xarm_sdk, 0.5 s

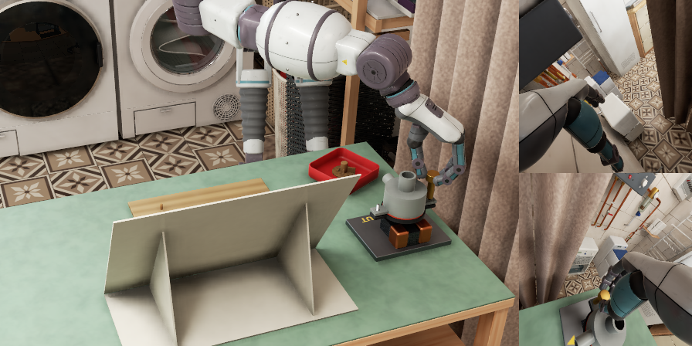R 852 155 142, 0 -1 -100, 50 87 -1, 16, tips 20 40 152, 33 78 154, 8 74 153. L 572 775 199, 0 0 -100, -100 0 0, 119, tips 21 13 152, 30 -130 154, 6 -130 154. Camera 2231 -367 1035, -84 11 -53, 12 99 2
right.set_servo_cartesian([852.0, 154.6, 141.8, -179.6, -0.1, 150.1])
right.set_gripper_position(112)
right.move_thumb(19.8, 40.3, 152.3)
right.move_index(33.5, 78.3, 153.9)
right.move_middle(8.4, 74.4, 153.1)
left.set_servo_cartesian([572.5, 775.3, 199.2, -180.0, 0.0, -90.0])
left.set_gripper_position(850)
left.move_thumb(21.4, 13.5, 151.9)
left.move_index(30.0, -129.6, 153.6)
left.move_middle(5.8, -130.1, 154.5)

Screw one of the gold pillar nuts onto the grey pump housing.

right.set_servo_cartesian([850.1, 156.5, 141.9, -179.8, -0.1, 108.5])
right.set_gripper_position(7)
right.move_thumb(24.4, 62.4, 144.1)
right.move_index(31.6, 66.0, 150.2)
right.move_middle(8.0, 64.8, 149.0)
left.set_servo_cartesian([571.9, 775.7, 198.6, -180.0, 0.0, -90.0])
